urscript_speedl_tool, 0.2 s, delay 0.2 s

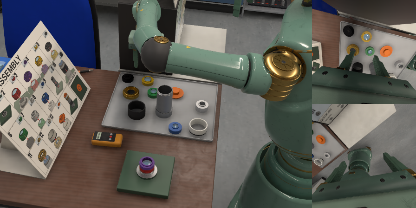R 333 769 1370, 0 100 0, 54 0 84, 110. L -7 914 1206, 0 100 -1, 99 0 -16, 56. Base. Camera 1032, 2 67 74, 100 -3 0

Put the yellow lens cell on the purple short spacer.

speedl(in_tool([0.000, 0.000, 0.000, 0.00, 0.00, 0.00]), a=5) # right
rq_move(0) # right
speedl(in_tool([0.049, 0.001, 0.058, 0.00, 0.00, 0.00]), a=5) # left
rq_move(126) # left
set_base([0.000, 0.000, 0.00])
